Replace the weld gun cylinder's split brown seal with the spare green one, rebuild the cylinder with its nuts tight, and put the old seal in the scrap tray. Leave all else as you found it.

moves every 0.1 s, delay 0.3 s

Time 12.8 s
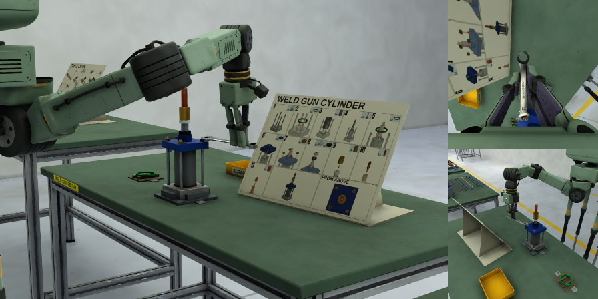C510 R511562642505599511435511425012e471517555

R497500501499500500500
hold
R500500500500500500500
hold
hold
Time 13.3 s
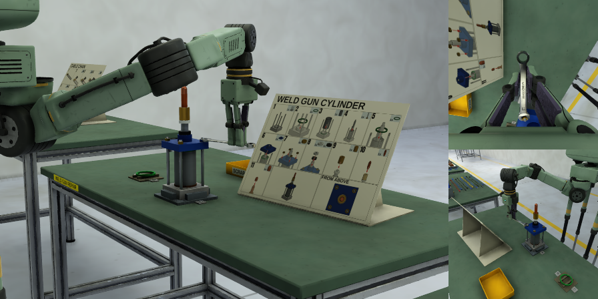C510 R510562643500600500434500425012e473515561

R500499502500498500500
R501500504500496500500
R504500507500492500500
R506500509500489500500
R507500511500488500500
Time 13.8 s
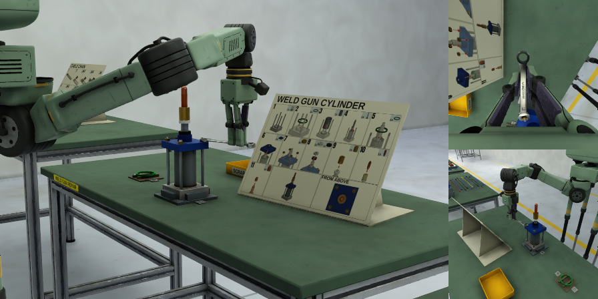C510 R510562643500600500434500424012e473515562

R507500511501488499500
R505500508501491499500
hold
R501500501
hold
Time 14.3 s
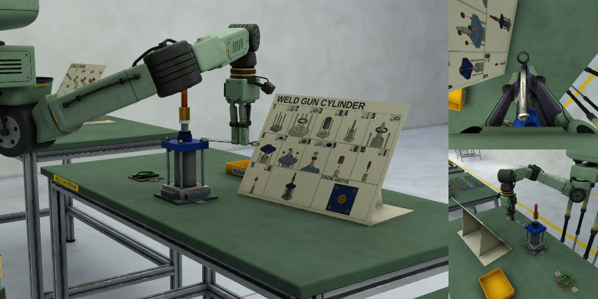C510 R512562648499600500448499415013e476516567

R501500502501497500500
R505500510501489500500
R508500519500480500500
R508500525500475499500
R506500526501475499500
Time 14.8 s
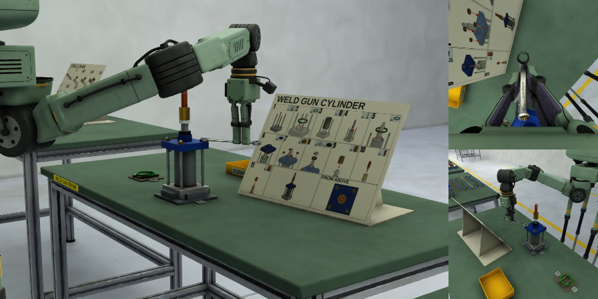C510 R513562649499600500452500412013e476516568

R504500525501476499500
R502500524501477499500
R501500514501486499500
R500500503501497499500
R500500497
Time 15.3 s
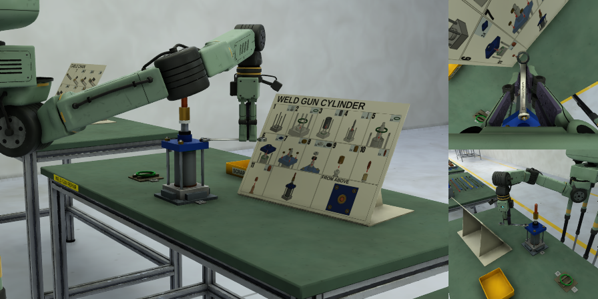C510 R516562661499600500492500400012e479519580

R500500497500502500500
R504500499
R508499501
R512496504
R514492508500497500500
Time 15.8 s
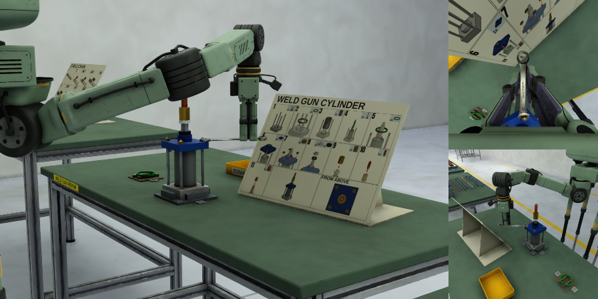C510 R516562663500600501498501400012e479519582

R506488515500491500500
R495485523500483501500
R483483531500472502500
R475484537501463502500
R470488539502454503500
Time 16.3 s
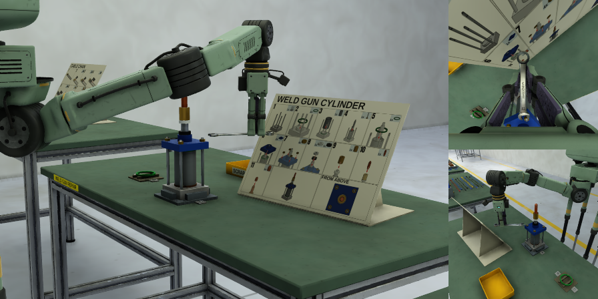C510 R521558667499600500507500400012e479519589

R469492538502450504500
R468496538503449504500
R467499539503452503500
R467503538503462503500
R467506538503472503500
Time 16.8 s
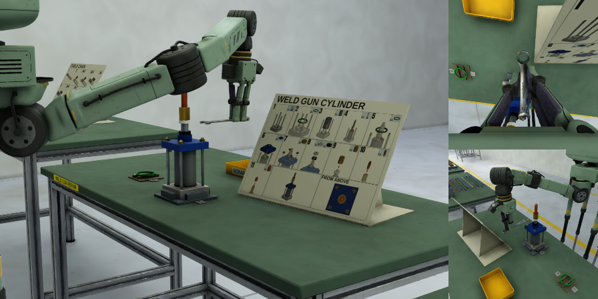C510 R507552687493600500574505433012e477518606

R466510537502483502500
R468512534501493500500
R474513526
R480513516500499500500
R487513504
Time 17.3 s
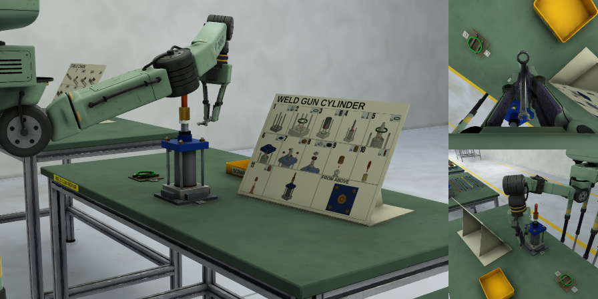C510 R490555707489599499598510481012e473521623

R493511495
R497506493
hold
hold
hold
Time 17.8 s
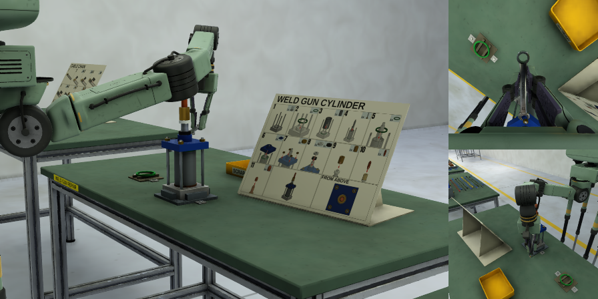C510 R482561711490599499598510482012e472524626

hold
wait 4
R503499493499501506500
R505499486499502511500e504501492
R504501489e503498491
R501502496500501503500e502501497
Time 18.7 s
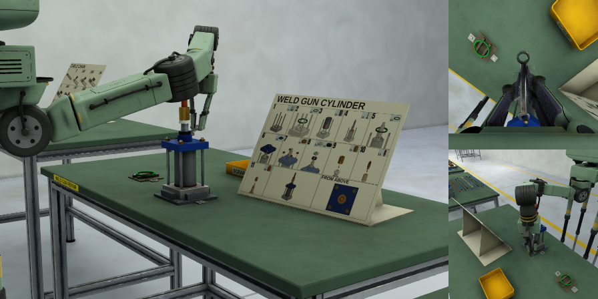C510 R482561711489599499598511482012e473524625

R499502500e500501500
R500502500
R499501499
R497499500500500499500
R496499500500500493500
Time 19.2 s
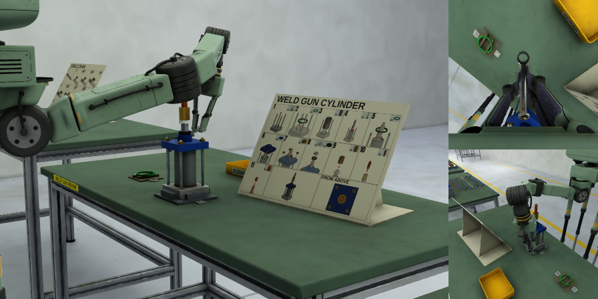C510 R483562707479598499596520480012e474524623

R497498500501500487500
R498498500501500486500
R499499499501500488500
R500500497500501493500
R501499496
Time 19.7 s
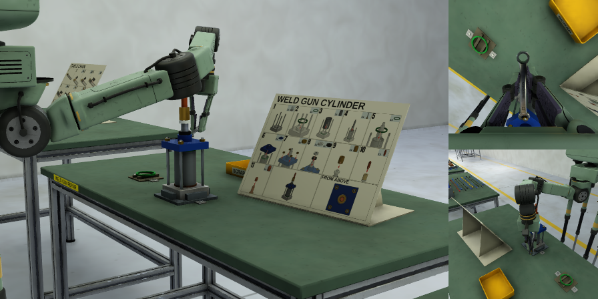C510 R482562707492600500598508481012e474522621

R501499497
hold
R500500499
hold
R500500500500499500500
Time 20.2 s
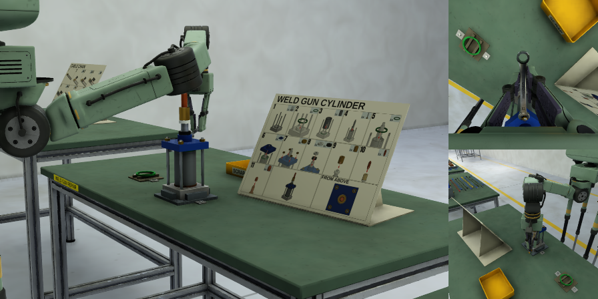C510 R482561706500600500598500480012e474519618

R498500500500497500500
R496500500500495500500
R493500500500492500500
R490500500500490500500
R488500500499488500500
R487500500499487500500
R490500499
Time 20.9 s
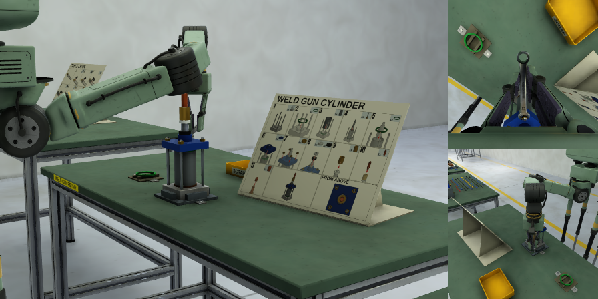C510 R480562706500600500599500486012e474519617

R495500499500495501500
hold
hold
R488500498500488500500
R478500496500479500500
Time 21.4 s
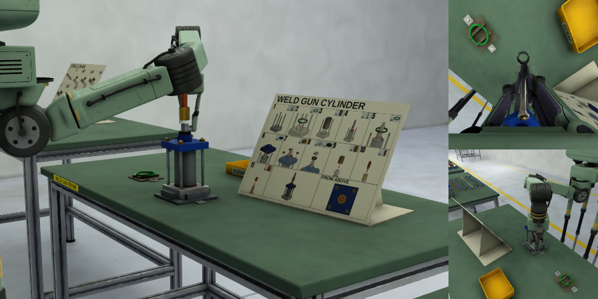C510 R476562706501600500600499499013e474519617

R474500494499474501500
R475500492499474501500
R476500490499475501500
R479500489499477501500
R488500493
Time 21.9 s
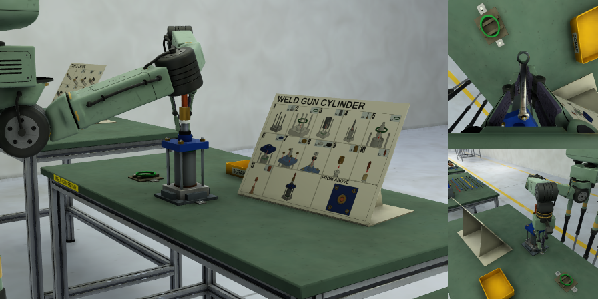C510 R469562705501600500598499522013e475520617

hold
R502500501500501500500
R502500502500502500500
R499499504
R495499506
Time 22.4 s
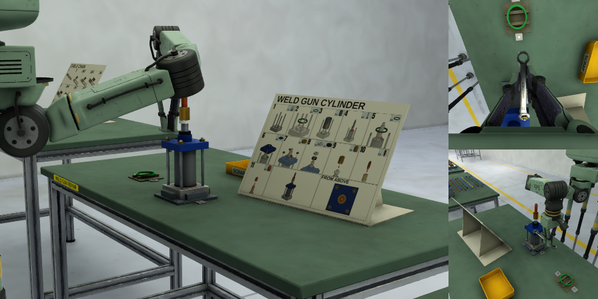C510 R461562701500600500587500550012e476521615

R489496509500499499500
R483494510500496500500
R476493503498489501500
R471495492496482503500
R466497481495480504500
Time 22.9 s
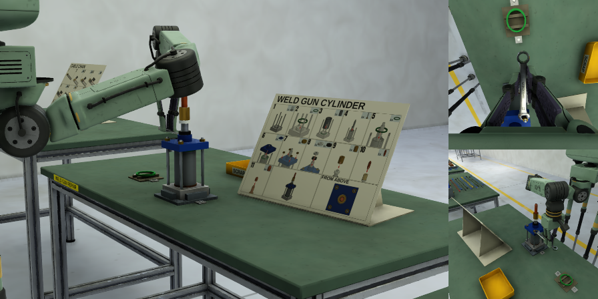C510 R459561704500600500588500548012e475520617

R462498475495481504500
R463500470496486503500
R470504470497492502500
R484506476
R497506484499499501500e504499487
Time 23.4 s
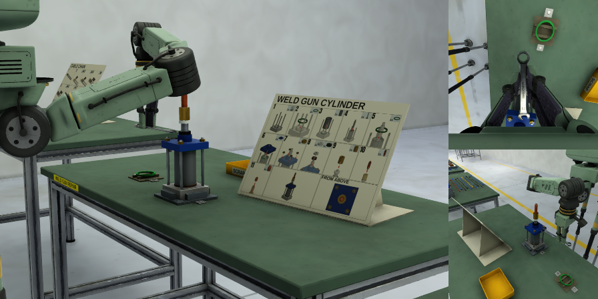C510 R443559699497600493570507571012e474520620

R501504492e502497491
R501501497
hold
hold
hold
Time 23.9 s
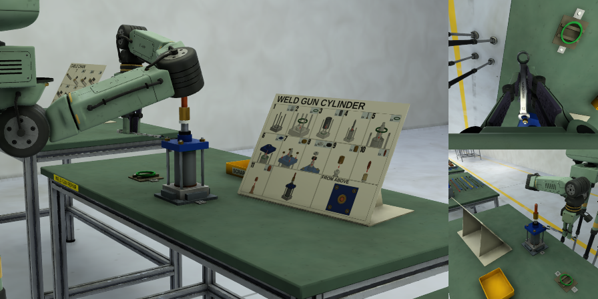C510 R436561688495599491564510576012e476520614

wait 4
R507500498495501502500
R513500497490502504500e497496505
R511501498492502504500e496491502
R505502499e497490499
R501502499e499495498
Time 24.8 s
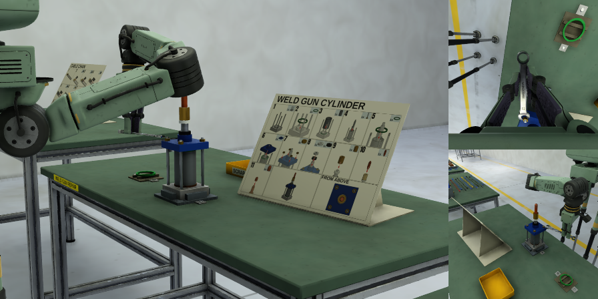C510 R438561687493599486565515575012e476520614

Re500498499
R499501499
R498500497501500499500
R498499497506500497500
R499498498511500495500
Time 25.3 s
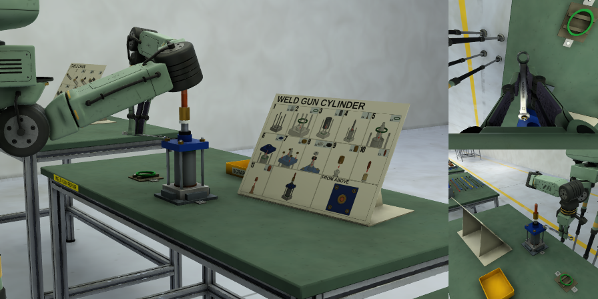C510 R440562687491598482565520573012e475517614

R500498498512501494500e506503481
R500499499511501495500
R502500499506500497500
R505499498
hold
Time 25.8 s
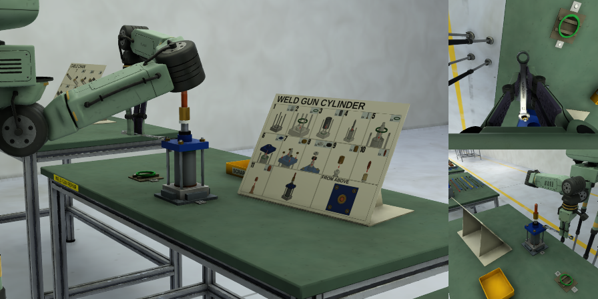C510 R439562686498600496566504575012e476516608

hold
hold
R499500498500498500500
R498500496500495500500
R496500493500492500500
R494500491500490500500
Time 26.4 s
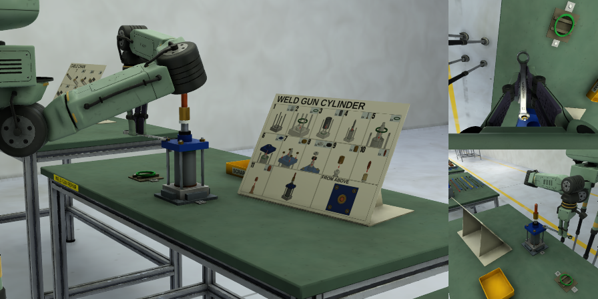C510 R440561685500600500566500575012e477517605

R494500490500488500500
R494500489499488500500
R496500492499491500500
hold
hold
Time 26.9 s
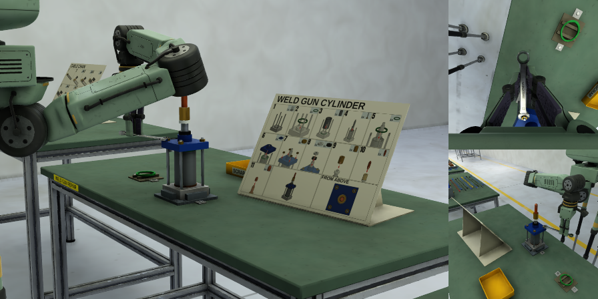C510 R438561682500600501556499583013e478518603

hold
R495500489499489500500
R492500480499479500500
R492500475499475500500e504507486
R494500475499475500500e502498479
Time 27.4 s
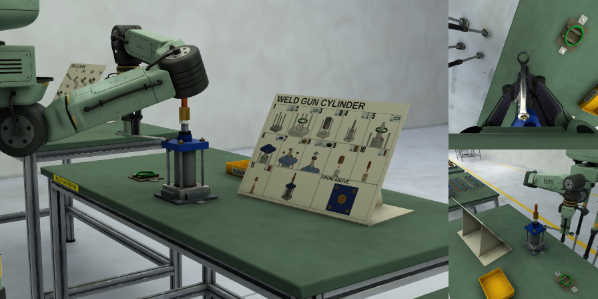C510 R437561680500600501549499587013e478519602

R497500475499476500500e501498479
R499500477499478500500
R500500487499487500500
R500500497499497500500
R500500502499502500500
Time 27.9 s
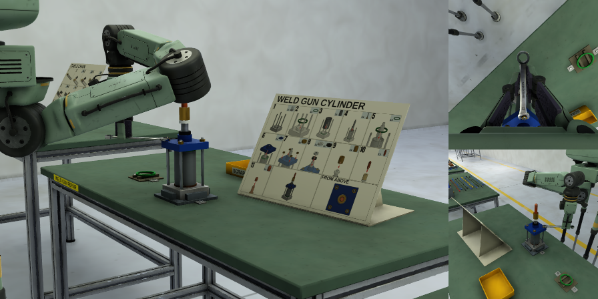C510 R434561667500600501507499600012e480520593

R499500502500502500500
R496500501
R492499499500501500500
R487497496
R485495492
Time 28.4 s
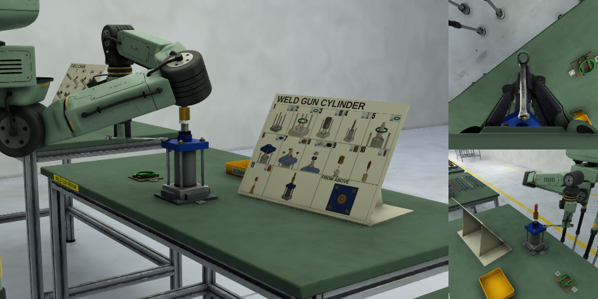C510 R433562666500600500502500600012e480522591

R492495486
R502498478
R513500467499497500500e500502461
R519501459498493499500e495496447
R520500457495483498500e490490449
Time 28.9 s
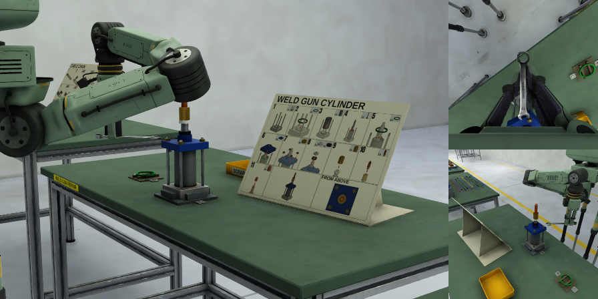C510 R428560661500600500503500600012e480520591

R519500462492474497500e489489462
R517501476493477497500e491490476
R514503488495485498500e495495489
R508503496
hold
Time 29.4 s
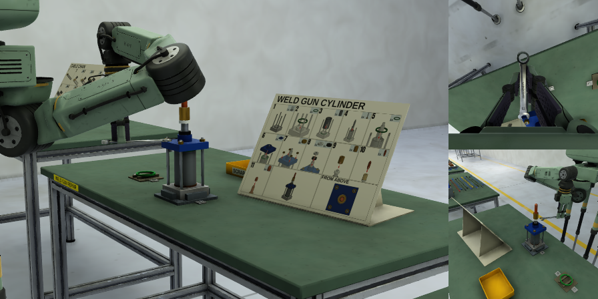C510 R438560641504600494475507597012e477518568

hold
hold
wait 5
R506499505495501496500
R510499510491501494500
R507501509493501495500
